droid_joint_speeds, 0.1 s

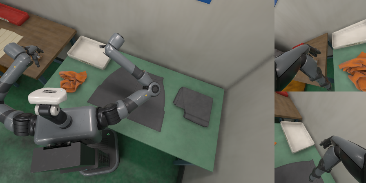R joints 46 74 -12 123 71 -97 48, 544 -269 343, 0 0 -100, 100 0 0, 96, tips 17 -13 122, 29 106 123, 6 107 125, -18 107 121. L joints 43 65 -16 125 61 -98 49, 556 243 296, 0 0 -100, -100 0 0, 96, tips 17 13 122, 29 -106 123, 6 -107 125, -18 -107 121. Torso joints 604. Base. Camera -175 -263 1162, 42 -13 -90, -14 -99 8

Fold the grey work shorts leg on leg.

[0.00, 0.00, 0.00, 0.00, 0.00, 0.00, 0.00, 0.00, 0.000, 0.000, 0.000, 0.000, 0.000, 0.000, 0.000, 0.000, 0.000, 0.000, 0.000, 0.000, 0.00, 0.00, 0.00, 0.00, 0.00, 0.00, 0.00, 0.00, 0.000, 0.000, 0.000, 0.000, 0.000, 0.000, 0.000, 0.000, 0.000, 0.000, 0.000, 0.000, 0.000, 0.000, 0.000, -0.47]
